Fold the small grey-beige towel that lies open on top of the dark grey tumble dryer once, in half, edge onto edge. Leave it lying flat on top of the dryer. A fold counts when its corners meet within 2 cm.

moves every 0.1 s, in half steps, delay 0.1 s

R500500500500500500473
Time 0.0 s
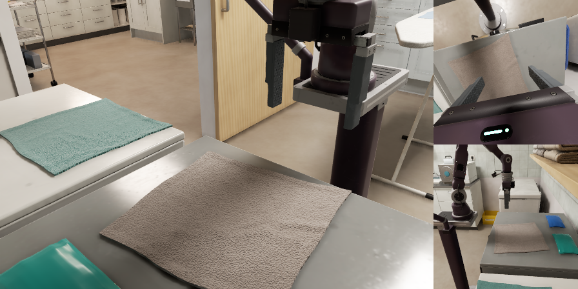C528 R532553372500600500573500432110e557449415

R518516510502496502500
R546542525504488503460
R563562535503484505460
R564570537503482505462
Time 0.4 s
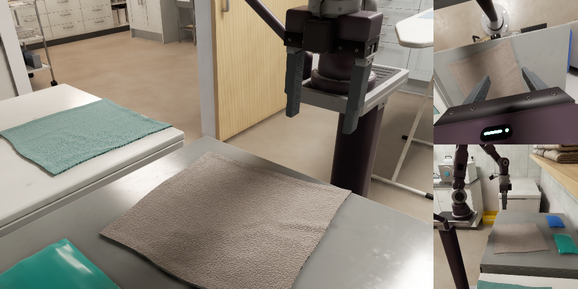C528 R538559375498600502577502436068e558449415

R555570533504486503500
R546566525502490500500
R542564523502492500500e549526434
R539570520502492500500e572542414
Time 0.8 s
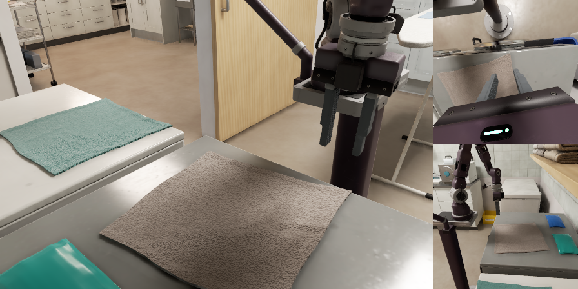C528 R549574382495600503582506443041e562451408

R530572516500494502500e565552407
R516548511500496502500e533540437
R507518505
hold
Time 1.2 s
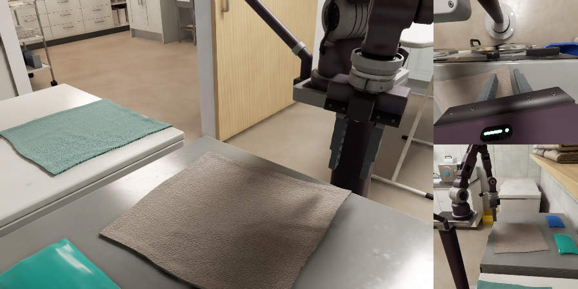C528 R554585385493600503584507447041e575460391

hold
hold
R500530500
R500560500500500500494
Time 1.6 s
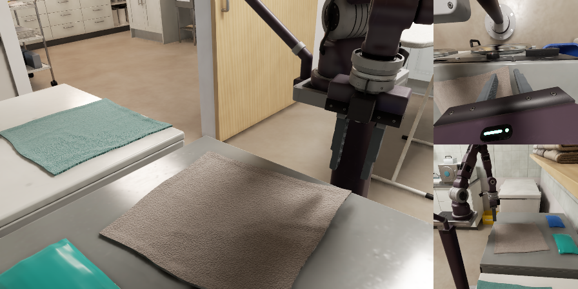C528 R554586385494600503584507447041e575460391

R500568502
R500558500500500498483
R496534501
R500502500500500500500
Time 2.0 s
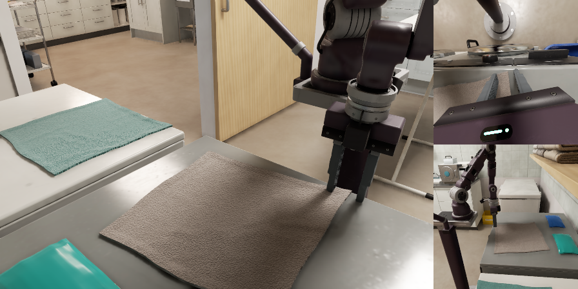C528 R554597385494600504584507447028e570470377

R500506502500500500517
R500502500500500500500
hold
hold
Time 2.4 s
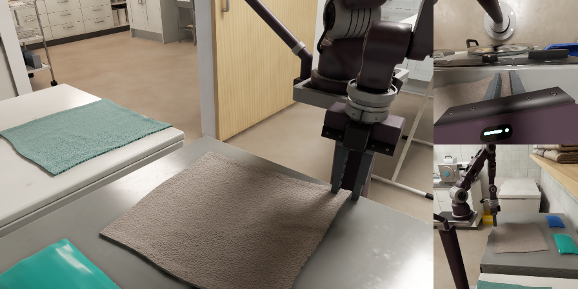C528 R554597385494600504584507447024e570470377

hold
hold
R500500500505500497500
R500500498507500495500
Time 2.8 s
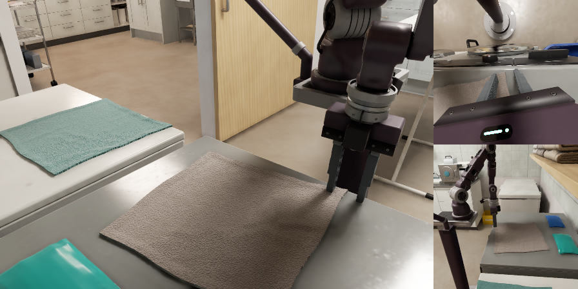C528 R554597385494600504584507447040e570470377

R500500498507500495500
R498502498507500495500
R500506500
R500510500
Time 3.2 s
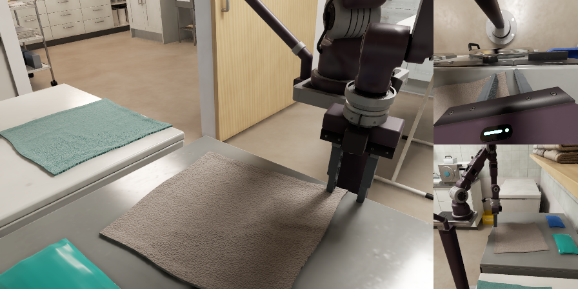C528 R554597385498599510585507447040e568470377

R500512500
hold
hold
R498500500
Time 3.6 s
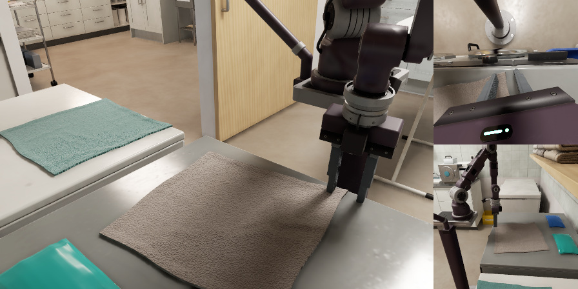C528 R554597385498600509585506447040e567470377

R498490502
R495490505
R493498507502500500494
R493510505
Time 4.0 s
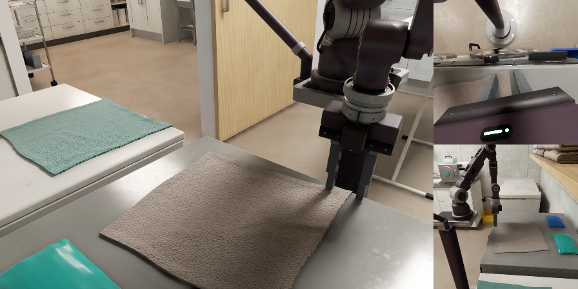C528 R553596385498600510585507447040e568469378

R496516501500500500483
R496512501
R493508505500500500490
R488508508500500500490
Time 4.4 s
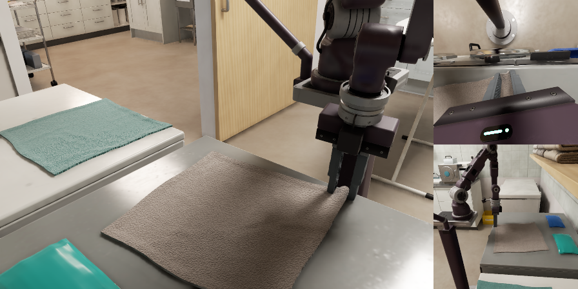C528 R552597386498600510585507447015e566470377

R488508508500500500493
R488506508500500500493
R488506508502500500493
R491506506
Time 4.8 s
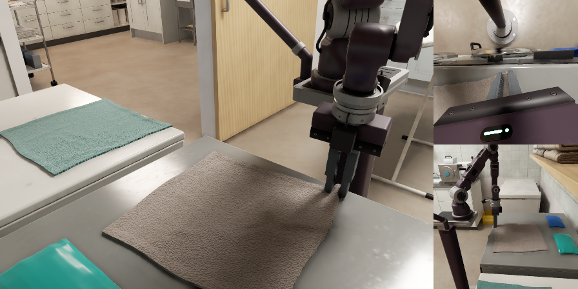C528 R550597387498600509585507447014e564470377

R493504505
R497506504
hold
hold
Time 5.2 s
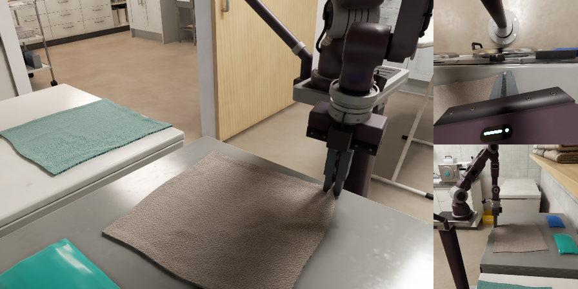C528 R549597388497599510585507448006e563470377

R500506502500500500490
hold
hold
hold
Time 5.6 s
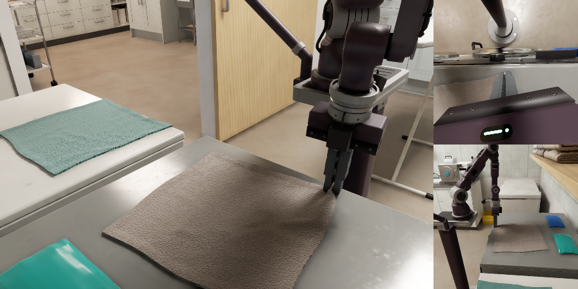C528 R549597388497600509585507448005e563470377

hold
R498470502505486495500
R493434505508472491500
R488424508505464493500
R481432513505462495500
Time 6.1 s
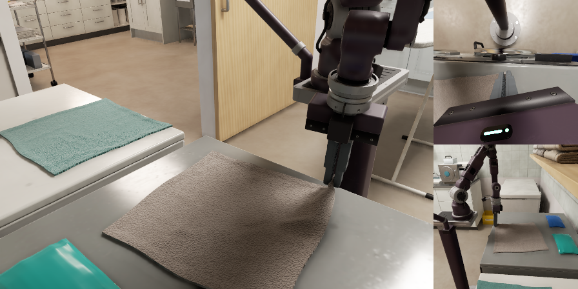C528 R548591388500599512590506456005e563464383

R474444517503462493500
R465452524503462493500
R449462533500466492500
R432470544498472489500
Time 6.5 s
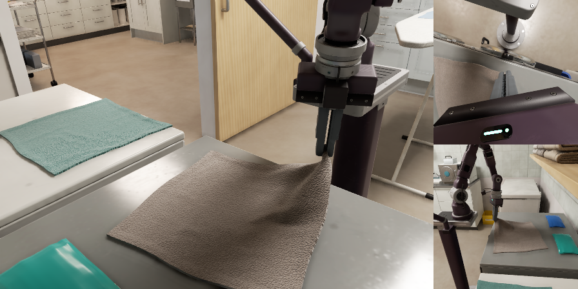C528 R543578391502599514598501481005e560455398

R418480555496484487500
R413490561494496487500
R414498563491510486500
R423504560487520485500
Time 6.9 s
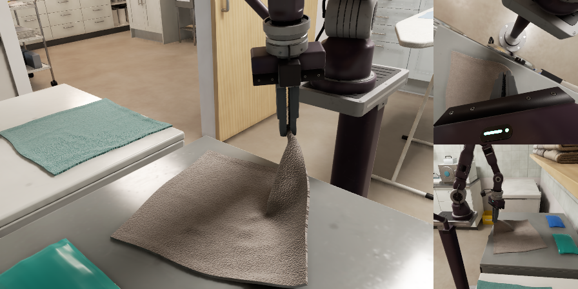C528 R528574402510599510599491494005e546452408

R432510556486528487500
R441512550486532487500
R443516550487532485500
R441520550487532483500
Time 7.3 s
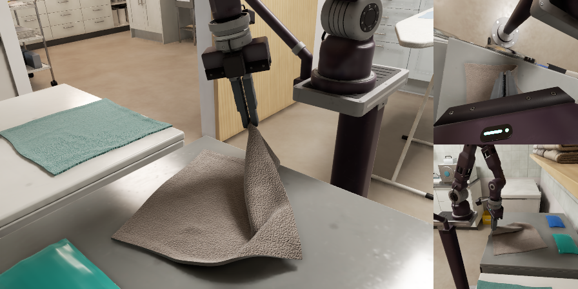C528 R513575413521598497595479478005e529456417

R441526550487532483500
R446528547489528486500
R466520530494518491500
R486508511498508498500
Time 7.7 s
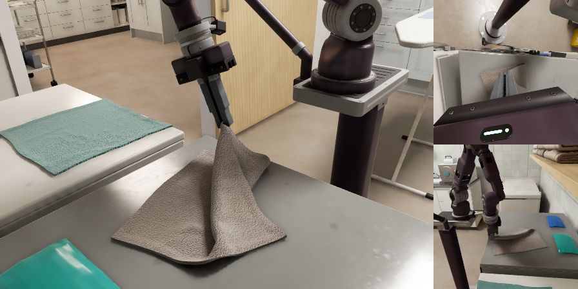C528 R502580423532593482585464461004e511465427

R498502502
hold
hold
hold
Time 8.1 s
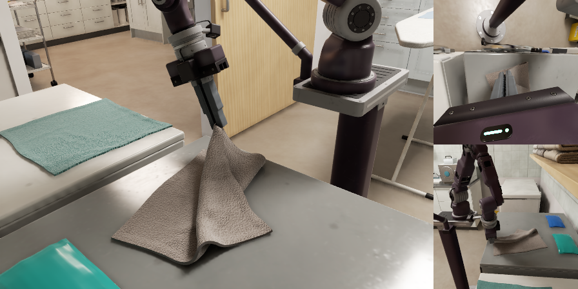C528 R500581424532593481583463458004e509466429

hold
R488518510501500496500
R478538520500498492500
R480550521500498490500
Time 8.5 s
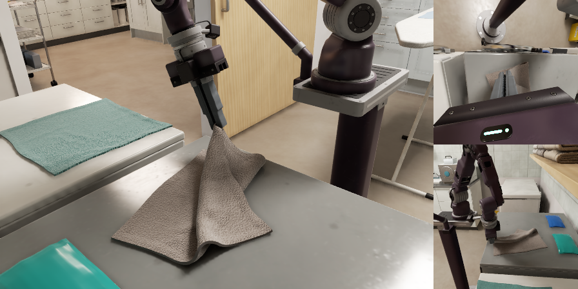C528 R499583425533593481583462458004e508467429

R487550514501498494512
R493542507
R496528501500500502520
R502512498
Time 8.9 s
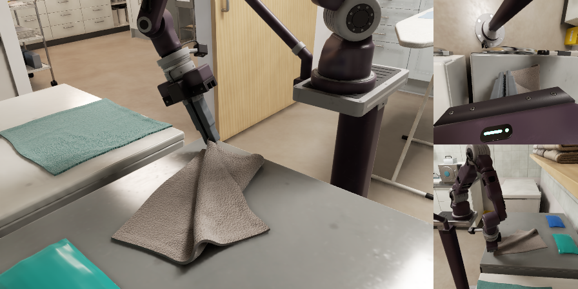C528 R496592428538591481581457460004e498477431

R504502499
R498492502
R491482502500500500503
R488460500502498502500
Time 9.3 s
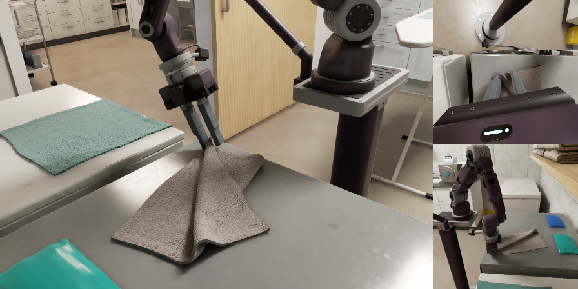C528 R496594428537591481581458460024e498478431

R487440491503496507505e541456477
R498442467505490515500
R514458440508486522503
R528476420510484524500
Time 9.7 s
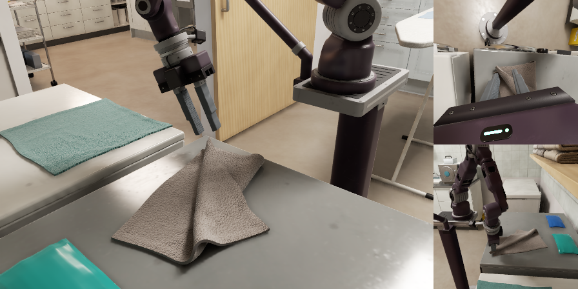C528 R494582424531594485586466463036e509467424

R536486411508486524503
R538492408506486522500
R540494408504488519500
R539498406505488517500
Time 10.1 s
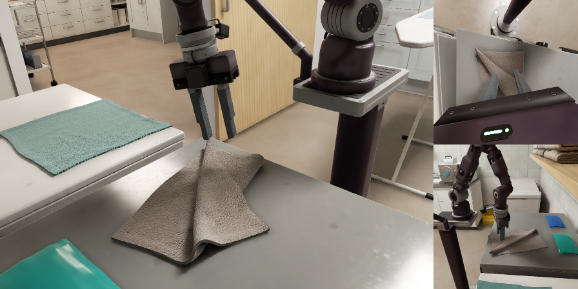C528 R501580408517598493593482469038e521461413

R537500405505490515500
R535504405505490515500
R532510406503490515500
R528516408503490515500
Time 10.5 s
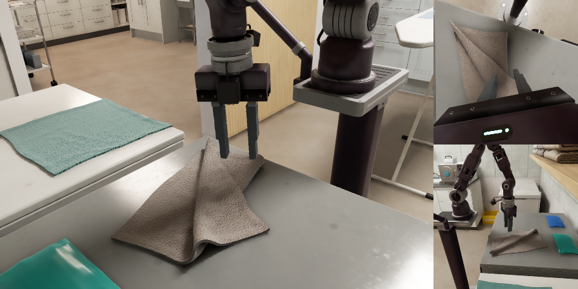C528 R509580388505600498597495476038e535460400

R528520410502492513500
R525522411502492511500
R522524419502494509500
R514516448501496506500
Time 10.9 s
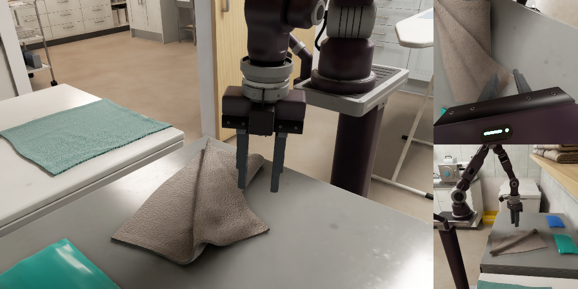C528 R515584370496600501598505482038e547465386

hold
hold
hold
hold
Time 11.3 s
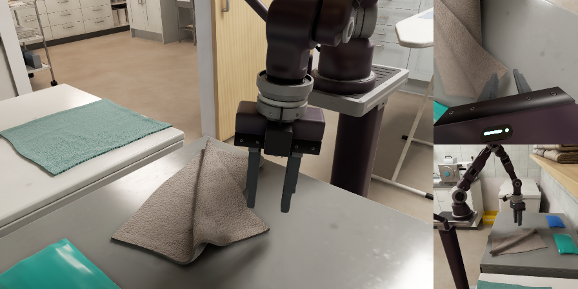C528 R517586363493600502598508484038e551468381

hold
hold
R498500502
hold
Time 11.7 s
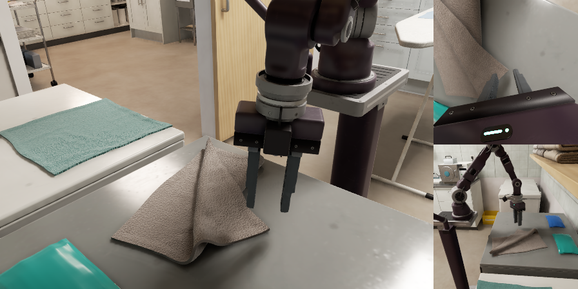C528 R517586363493600501598507484038e550467381

R500500500
hold
hold
R498528502500510500500
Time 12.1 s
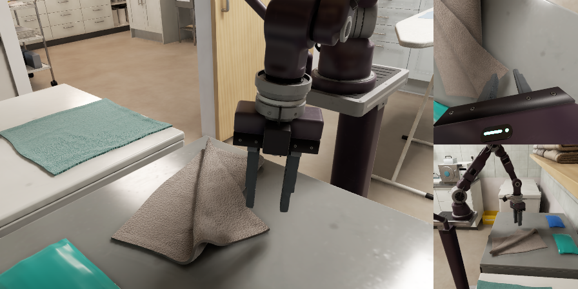C528 R516586363493600501598507484038e550467381

R498554502500518500496
R498562502500514500500
R500552500500506500485
R496532501
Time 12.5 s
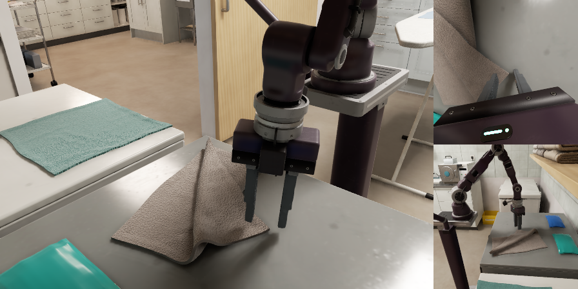C528 R516594363493600502597507476038e548473376

R491510502498500500474
R487508504
R489508504500500500494
R487506504500500500494
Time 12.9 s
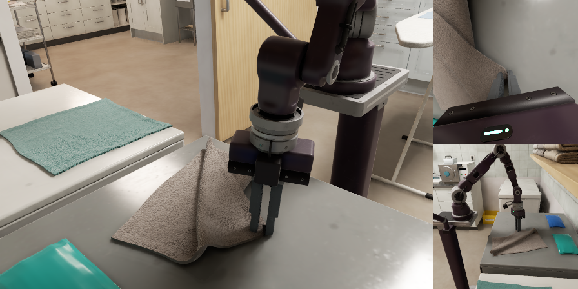C528 R515597364493600501597507475012e545475374

R487506504
R489506504
R491506502
R493506503
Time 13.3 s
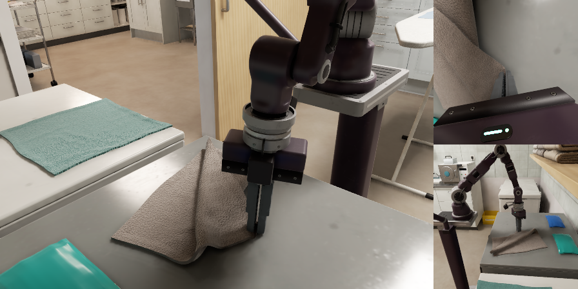C528 R512597364493600501597507475004e543476375

hold
hold
hold
hold
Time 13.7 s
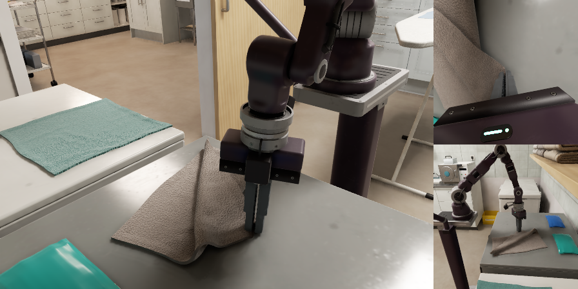C528 R512597364493600501597507475004e543476375

R490468500491498502500
R478432500483494503500
R465412501477492504500
R453412501477490504500
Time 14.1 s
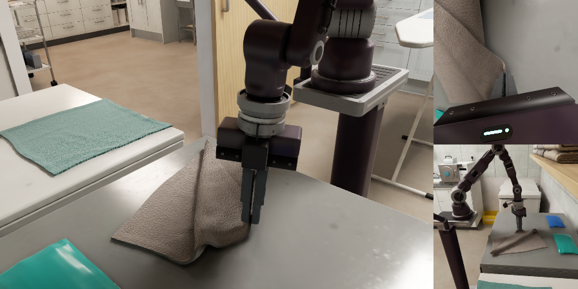C528 R510591364492600495597507476004e542470381

R435420500475488501500
R417430498476486499500
R404450500480486496500e430498568
R398472503485486493500
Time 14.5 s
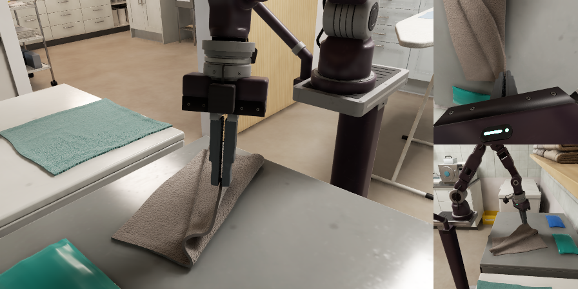C528 R497574364492597478599504483004e533460400

R397496505490488490500
R401514507495488485500
R411530507501490482500
R421540507506492479500
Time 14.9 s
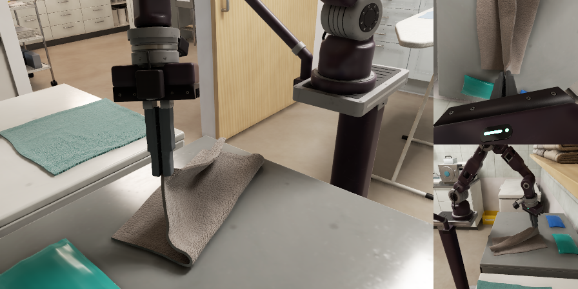C528 R476572365503596471600495493004e515467407

R438554502511492476500
R455564499515494474500
R477570492515496476500
R493566484512498482500
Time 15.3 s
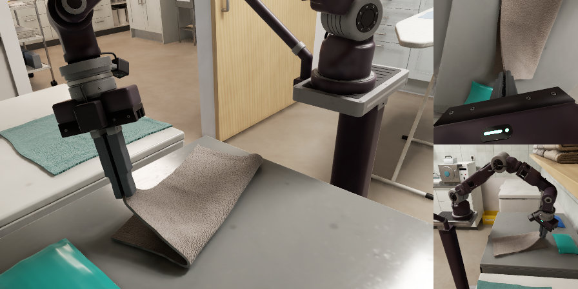C528 R463582366522595479597477498004e497489404

R498542487508498491500
hold
hold
hold
